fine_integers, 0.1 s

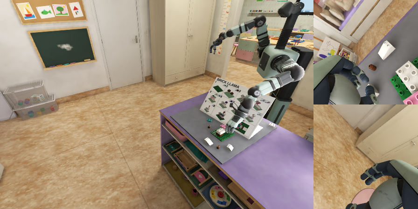R 522 -301 333, 0 0 -100, 50 -87 0, 47, tips 13 9 104, 20 69 105, 5 69 105, -8 34 55. L 446 668 93, 0 0 -100, -63 -77 0, 2, tips 14 -29 90, 15 -51 92, 6 -37 62, -8 -34 56. Base. Camera 702 1430 752, 22 -81 -55, -97 -24 -3
52237,-30149,33285,30335,8052,-68,4688,1252,938,10425,1975,6886,10537,518,6886,10490,-848,3404,5526,44616,66790,9265,29574,-10555,-44,189,1431,-2903,9039,1499,-5051,9182,562,-3653,6243,-840,-3392,5564,0,0,0

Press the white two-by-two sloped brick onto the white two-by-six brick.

52289,-30155,33257,30338,8051,-70,4741,1259,946,10427,1973,6904,10537,513,6941,10483,-846,3403,5535,44172,70746,8681,29949,-9381,-57,216,1422,-2899,9037,1512,-5044,9248,558,-3670,6168,-838,-3392,5574,6,2,-3
